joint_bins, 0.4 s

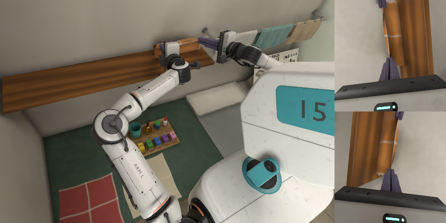R joints 103 56 -85 105 -131 50 -32, 677 -234 1268, 94 18 -30, 31 -1 95, 2. L joints 112 15 -97 88 -138 58 -7, 685 -36 1270, 92 -24 -30, -31 1 -95, 2. Torso joints 405. Base. Camera 39 354 1792, 50 -37 -79, -47 -88 12

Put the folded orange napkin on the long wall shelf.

122 138 128 146 117 131 140 0 128 132 123 146 119 136 143 0 128 128 128 128
